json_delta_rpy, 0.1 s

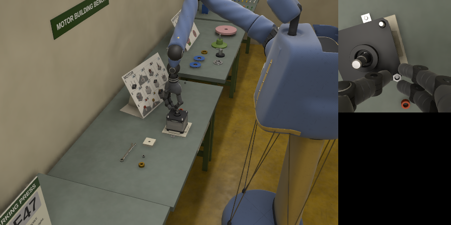R 642 -124 129, 0 0 -100, 87 -50 0, 9, tips 0 -17 177, 15 15 178, -15 15 178. Base. Camera 417 1676 1319, 11 -82 -56, -99 -14 0

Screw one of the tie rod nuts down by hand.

{"arm": {"position": {"x": -0.1, "y": -0.2, "z": -0.4}, "rotation": {"roll": 0.1, "pitch": 0.1, "yaw": -1.3}, "grip": 0.02, "thumb": {"thumb_x": 0.0, "thumb_y": 3.5, "thumb_z": -0.1}, "index": {"index_x": 0.0, "index_y": -4.6, "index_z": -0.8}, "middle": {"middle_x": 0.0, "middle_y": -5.3, "middle_z": -0.1}}}
